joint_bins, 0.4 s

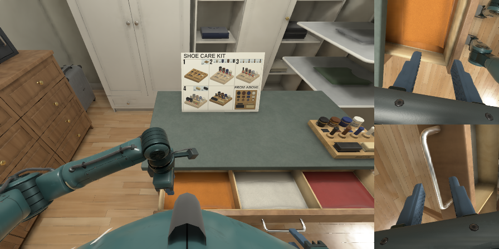R joints 10 76 -99 117 -58 -60 41, 217 -342 798, 75 1 -67, 67 1 75, 36. L joints 42 27 -66 114 53 -98 -15, 346 52 917, 0 -10 -99, -100 -1 1, 44. Torso joints 495. Base. Head 0 45. Camera 110 0 1425, 71 0 -71, 0 -100 0

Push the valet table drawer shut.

131 119 131 115 132 134 129 75 128 128 128 128 128 128 128 102 128 128 128 128 128 128
